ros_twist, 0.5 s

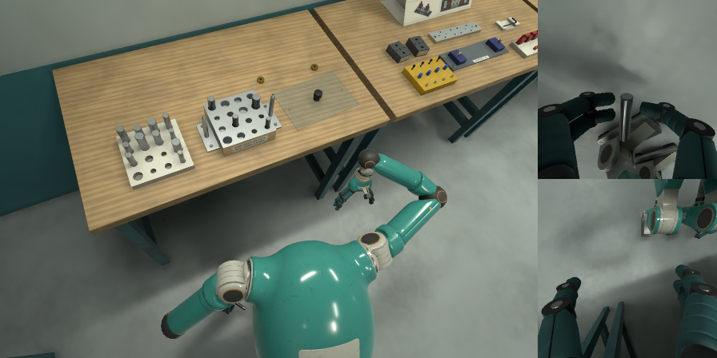R 371 -273 647, -35 1 -94, 2 100 0, 126, tips 0 -75 146, 12 74 147, -12 74 147. L 129 254 95, -11 -13 -99, 76 -65 0, 29, tips 0 24 130, 12 -23 131, -12 -22 131. Base. Camera -9 237 1771, 42 -15 -89, -17 -98 8

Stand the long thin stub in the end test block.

right_twist: {linear: {x: 0.000, y: 0.000, z: 0.000}, angular: {x: 0.00, y: 0.00, z: 0.00}}
right_gripper: {position: 0.126}
right_thumb: {thumb_x: 0.000, thumb_y: 0.000, thumb_z: 0.000}
right_index: {index_x: 0.000, index_y: 0.000, index_z: 0.000}
right_middle: {middle_x: 0.000, middle_y: 0.000, middle_z: 0.000}
left_twist: {linear: {x: 0.000, y: -0.001, z: -0.001}, angular: {x: -0.01, y: 0.00, z: 0.00}}
left_gripper: {position: 0.019}
left_thumb: {thumb_x: 0.000, thumb_y: -0.008, thumb_z: 0.000}
left_index: {index_x: 0.000, index_y: 0.013, index_z: 0.000}
left_middle: {middle_x: 0.000, middle_y: 0.014, middle_z: 0.000}
cmd_vel: {linear: {x: 0.000, y: 0.000}, angular: {z: 0.000}}
